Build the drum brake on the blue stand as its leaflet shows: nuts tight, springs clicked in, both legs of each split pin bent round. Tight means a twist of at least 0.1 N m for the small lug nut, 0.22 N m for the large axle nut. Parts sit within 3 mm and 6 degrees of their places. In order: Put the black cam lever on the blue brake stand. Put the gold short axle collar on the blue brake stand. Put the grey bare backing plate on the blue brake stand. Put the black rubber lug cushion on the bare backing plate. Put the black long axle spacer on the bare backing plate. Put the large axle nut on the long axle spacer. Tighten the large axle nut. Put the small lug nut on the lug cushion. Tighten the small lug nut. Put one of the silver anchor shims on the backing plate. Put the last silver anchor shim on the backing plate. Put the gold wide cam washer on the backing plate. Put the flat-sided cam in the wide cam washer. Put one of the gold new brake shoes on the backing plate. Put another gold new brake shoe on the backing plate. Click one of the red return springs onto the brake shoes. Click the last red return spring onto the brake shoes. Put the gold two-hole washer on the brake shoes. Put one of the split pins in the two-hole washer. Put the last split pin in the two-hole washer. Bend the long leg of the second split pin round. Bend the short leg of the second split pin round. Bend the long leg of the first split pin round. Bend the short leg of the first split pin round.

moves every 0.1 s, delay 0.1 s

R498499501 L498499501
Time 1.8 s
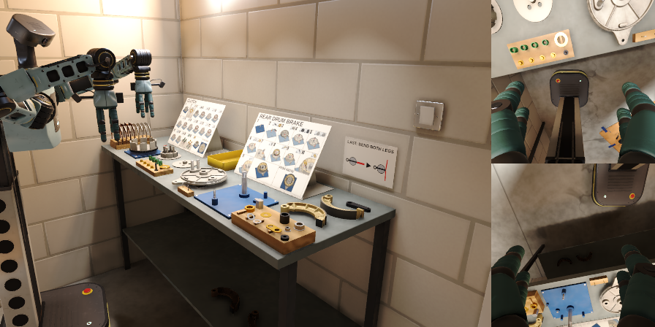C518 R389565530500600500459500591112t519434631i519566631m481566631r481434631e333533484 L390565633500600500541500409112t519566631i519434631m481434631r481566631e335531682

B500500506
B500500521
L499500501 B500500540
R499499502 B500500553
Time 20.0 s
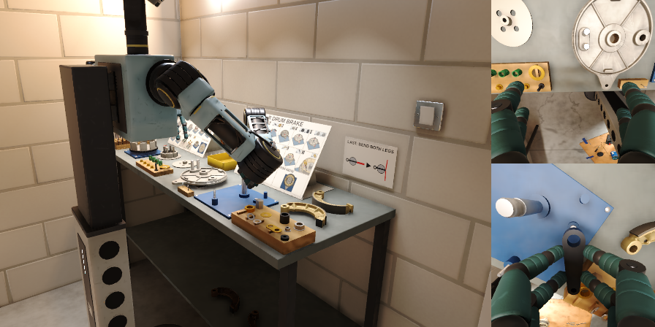C518 R502611551500600500593500464019t519483631i519518631m481516631r481485631e504571475 L421587631500600500557500418112t519566631i519434631m481434631r481566631e344524631

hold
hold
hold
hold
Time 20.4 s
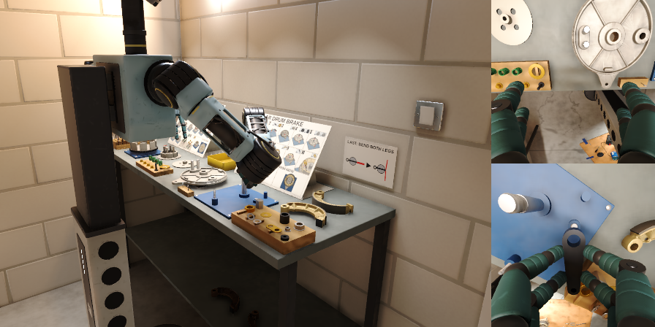C518 R502611551500600500593500464019t519483631i519518631m481516631r481485631e504571475 L421587631500600500557500418112t519566631i519434631m481434631r481566631e344524631

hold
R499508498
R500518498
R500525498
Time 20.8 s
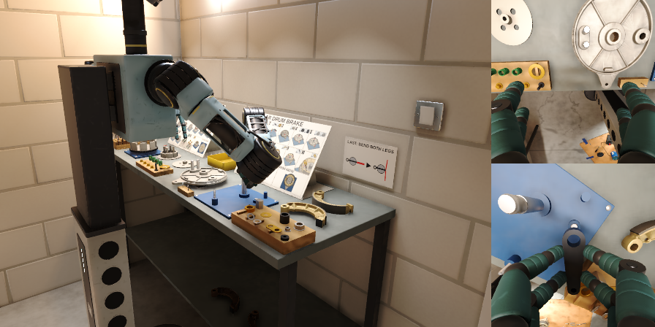C518 R502613550500600500593500464019t519483631i519518631m481516631r481485631e504572475 L420587630500600500557500418112t519566631i519434631m481434631r481566631e344524631

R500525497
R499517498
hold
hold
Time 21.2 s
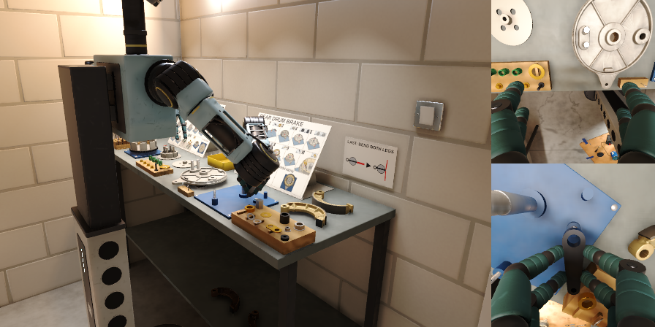C518 R502619550500600500593500464019t519483631i519518631m481516631r481485631e502573474 L421587630500600500557500418112t519566631i519434631m481434631r481566631e344524631

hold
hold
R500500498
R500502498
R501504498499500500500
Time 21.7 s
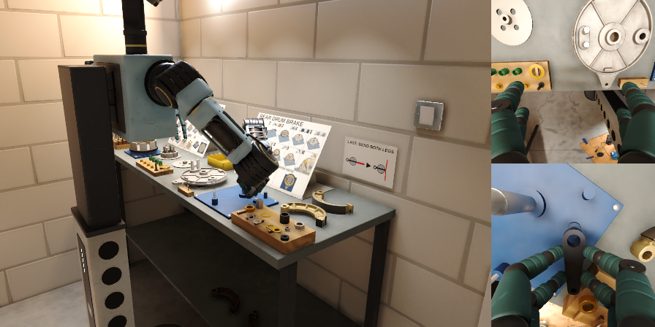C518 R502620550500600500593500464019t519483631i519518631m481516631r481485631e502573473 L421587630500600500557500418112t519566631i519434631m481434631r481566631e344524631

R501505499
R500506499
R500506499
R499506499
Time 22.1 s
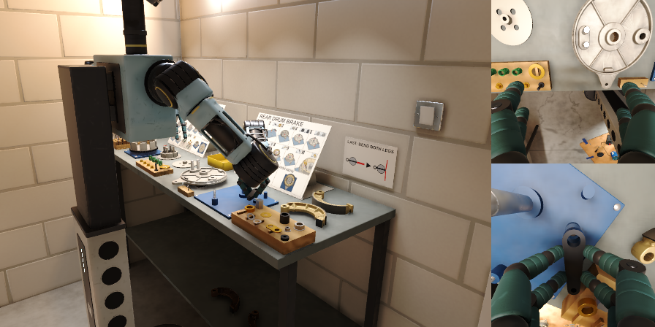C518 R502622550500600499593500464019t519483631i519518631m481516631r481485631e502574474 L421587630500600500557500418112t519566631i519434631m481434631r481566631e344524631

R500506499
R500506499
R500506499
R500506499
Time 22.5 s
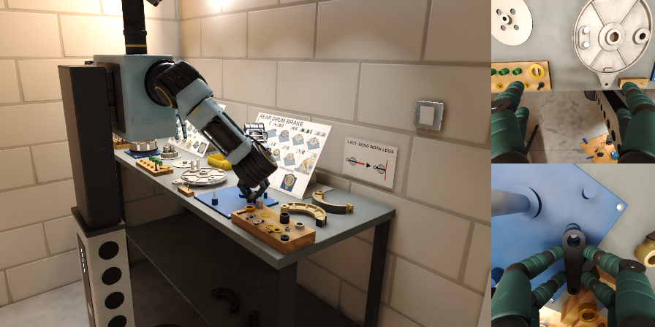C518 R502624550500600499593500464019t519483631i519518631m481516631r481485631e501574474 L421587630500600500557500418112t519566631i519434631m481434631r481566631e344524631

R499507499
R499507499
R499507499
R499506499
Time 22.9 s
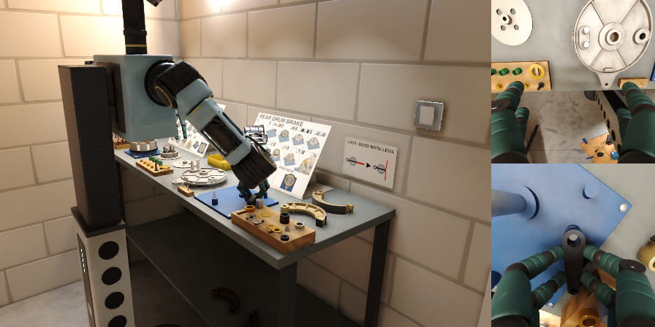C518 R502627550500600499593500464019t519483631i519518631m481516631r481485631e501575474 L421587630500600500557500418112t519566631i519434631m481434631r481566631e344524631

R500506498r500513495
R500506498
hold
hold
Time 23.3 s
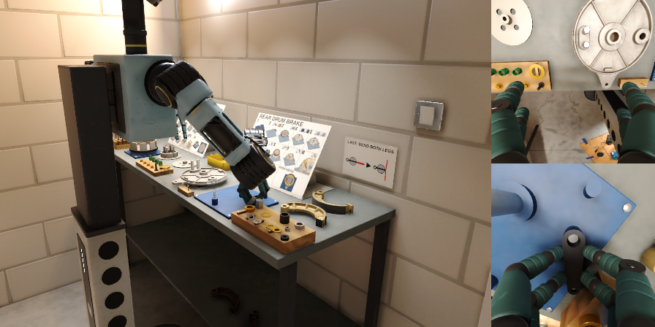C518 R502628550500600499593500464019t519483631i519518631m481516631r481485631e500575474 L420587630500600500557500418112t519566631i519434631m481434631r481566631e344524631

R500499499
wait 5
R499500498t500507498i500488496m500489496r500509497
Rt500502499i500497499m500497499r500502499
Rt500498500i500502500m500502500r500498500
Rt500497500i500504500m500504500r500497500
Rt500494500i500506500m500507500r500493500
